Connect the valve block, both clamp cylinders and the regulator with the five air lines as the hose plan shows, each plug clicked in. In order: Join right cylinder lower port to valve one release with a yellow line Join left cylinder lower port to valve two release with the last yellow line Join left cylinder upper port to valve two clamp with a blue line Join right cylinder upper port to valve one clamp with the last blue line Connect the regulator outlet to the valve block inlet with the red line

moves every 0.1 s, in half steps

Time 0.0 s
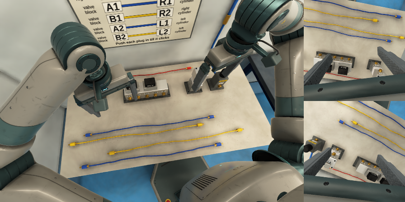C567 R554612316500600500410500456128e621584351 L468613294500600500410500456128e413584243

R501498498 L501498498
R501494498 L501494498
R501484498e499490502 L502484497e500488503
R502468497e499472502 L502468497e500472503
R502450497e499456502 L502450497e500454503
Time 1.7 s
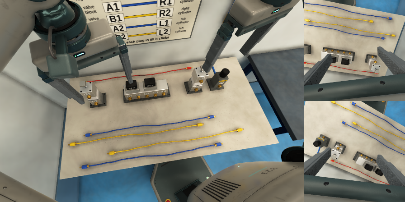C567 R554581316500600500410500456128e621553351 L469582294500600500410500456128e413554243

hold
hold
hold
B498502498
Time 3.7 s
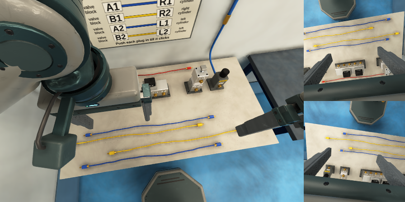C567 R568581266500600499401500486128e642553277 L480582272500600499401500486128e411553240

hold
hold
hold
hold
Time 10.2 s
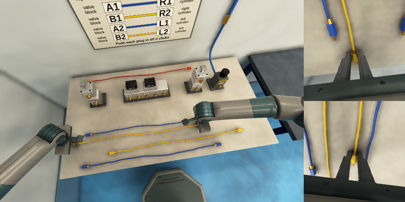C567 R567698295520598503486500599017e634606283 L390698269481598497514500401017e380596196

hold
hold
hold
R503464502500490500500 L503462502500510500500
R502428507500480500500 L507426508500520500500
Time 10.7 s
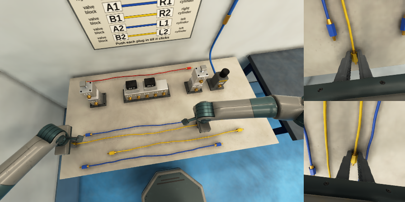C567 R567697296520598503485500599017e634606283 L390697269481598497513500401017e380596196

R500396517500468500500 L514394518500532500500e495464494
R497390520500460500500 L522388524499540502500e498460503
R498406526500460500500 L526404529499540502500
R500430523500464500500 L524430528499536502500
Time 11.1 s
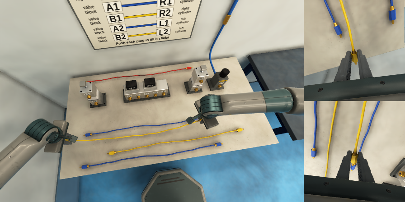C567 R566680299518598507465500594017e636595284 L392680273480598502493500400017e379590195

R502460517500476500500 L517460518500524500500
hold
R502492501
hold
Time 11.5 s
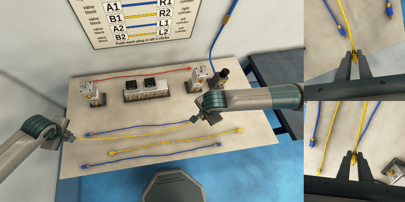C567 R566675301518598509456500590017e637591284 L394675276481598504483500402017e379588195

hold
hold
hold
R504488505500488500500 L512484511500512500500
R505476514500476500500 L523472522500524500500
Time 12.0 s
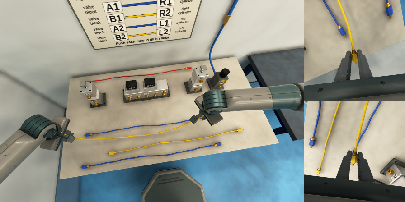C567 R566675302518598510453500588017e637591284 L395675276481598504479500402017e379588195

R505466526500464500500 L536462535500536500500
R506462532500458500500 L546462539500542500500
R505466536500456500500 L559466545500544500500
R507474538500454500500e510474497 L571472546500546500500
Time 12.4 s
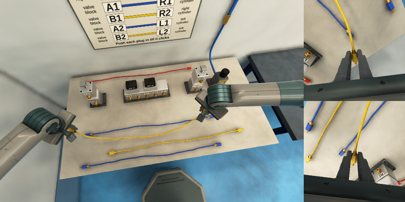C567 R566669307515598513433500575017e639587284 L402669283482598508457500410017e380587200

R507484538500454500500 L585480549500546500500
R508492539500452500500 L597488551500548500500e527496568
R508500536500454500500 L610498553500546500500e536498582
R508506539502456501500 L621506556502544501500e543500590
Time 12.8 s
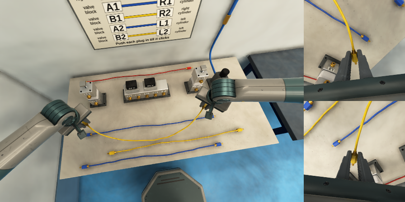C567 R567668314511598516416501554017e641584283 L418668292485598513435500424017e384586210

R510512537502460501500 L626512555502542501500
R510516537502460501500 L629516555501540498500
R511518536500462500500 L629516555501538498500
R511518536500462500500 L629516555501538498500
